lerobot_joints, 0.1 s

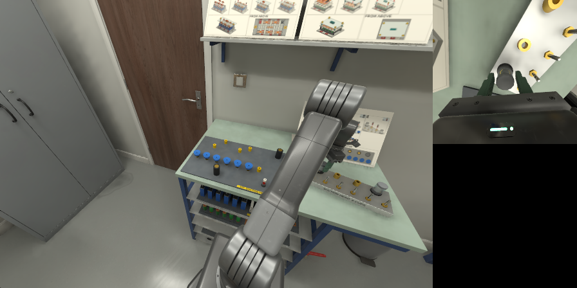R joints 19 52 63 0 66 47, 619 -266 949, 0 0 -100, -92 -40 0, 46. Torso joints 480. Base. Camera -87 29 1533, 73 28 -63, 36 -93 0
{"j1.pos": 19.4, "j2.pos": 51.7, "j3.pos": 62.5, "j4.pos": 0.0, "j5.pos": 65.9, "j6.pos": 46.8, "grip.pos": 42, "t1.pos": 480.1, "forward.pos": 0.0, "left.pos": 0.0, "turn_left.pos": 0.0}

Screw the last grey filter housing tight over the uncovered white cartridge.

{"j1.pos": 19.4, "j2.pos": 51.7, "j3.pos": 62.4, "j4.pos": 0.0, "j5.pos": 66.1, "j6.pos": 19.4, "grip.pos": 42, "t1.pos": 480.1, "forward.pos": 0.0, "left.pos": 0.0, "turn_left.pos": 0.0}
